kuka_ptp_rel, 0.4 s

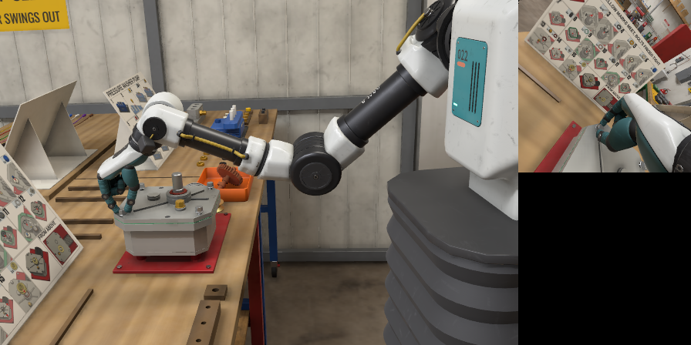R joints 37 16 76 10 -76 -1, 615 -379 1019, 0 -9 -100, 100 -9 1, 0, tips 15 36 124, 16 58 126, 7 44 67, -10 40 59, -21 41 54. Torso joints 462. Base. Camera 420 696 1442, -8 -94 -32, -99 10 -4

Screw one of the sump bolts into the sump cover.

PTP_REL {A1 -2.54, A2 -4.15, A3 0.81, A4 -18.09, A5 -1.66, A6 49.18}
GRIP(0.4)
SET_middle({middle_x 0.0, middle_y 0.2, middle_z -3.0})
SET_ring({ring_x 0.0, ring_y 1.1, ring_z -2.3})
SET_little({little_x -0.6, little_y 0.4, little_z -2.3})
